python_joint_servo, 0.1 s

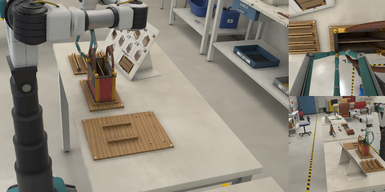R joints 86 -7 -94 87 -94 86 44, 339 228 160, 0 0 -100, -64 -77 0, 14, tips 0 -14 199, 12 6 199, -11 7 199. Torso joints 478. Base. Camera -138 -1256 909, 41 75 -53, 90 -43 8
arm.servo_j([1.499, -0.121, -1.647, 1.524, -1.644, 1.498, 0.776])
arm.gripper.move(0.014)
arm.move_thumb(0.000, -0.014, 0.199)
arm.move_index(0.012, 0.006, 0.199)
arm.move_middle(-0.011, 0.007, 0.199)
torso.move(0.478)
base.move(0.000, 0.000, 0.000)

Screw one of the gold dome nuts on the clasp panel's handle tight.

arm.servo_j([1.502, -0.126, -1.649, 1.525, -1.647, 1.501, 0.791])
arm.gripper.move(0.015)
arm.move_index(0.013, 0.007, 0.199)
arm.move_middle(-0.012, 0.008, 0.199)
